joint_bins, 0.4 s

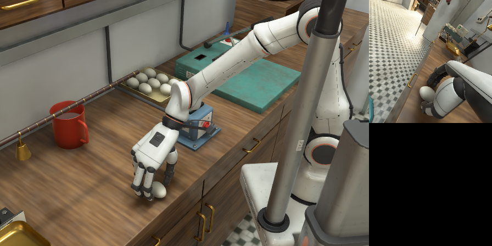R joints -68 10 127 46 46 -119, 106 468 885, 0 0 -100, -65 76 0, 59, tips 21 26 177, 34 107 178, 9 107 178, -14 57 94, -30 55 85. Torso joints 487. Camera -759 553 1756, 80 -14 -59, -14 -99 6

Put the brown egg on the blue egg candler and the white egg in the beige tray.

128 128 128 127 128 128 101 128 131 128 128 125 128 128 126 128 128 128 128 128 128 128 128
